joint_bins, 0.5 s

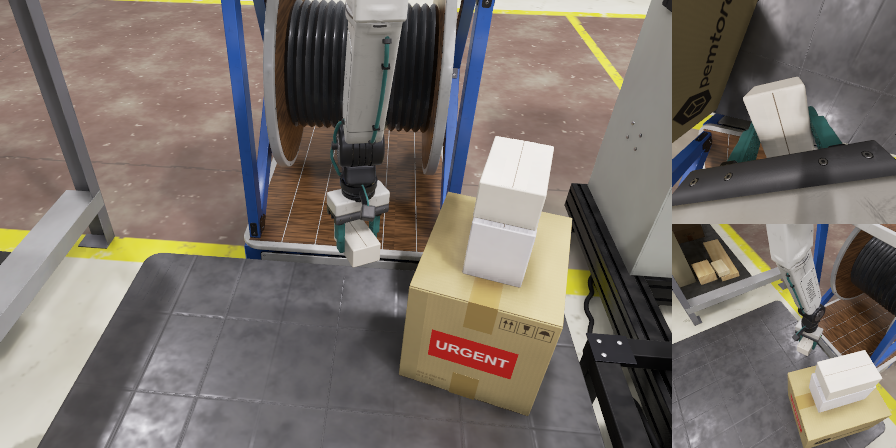R joints -11 89 112 0 -22 -17, 541 32 348, 0 0 -100, 48 -88 0, 60. Camera 1382 76 1049, -78 -8 -62, -10 99 0

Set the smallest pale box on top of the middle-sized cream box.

105 71 172 127 142 192 131
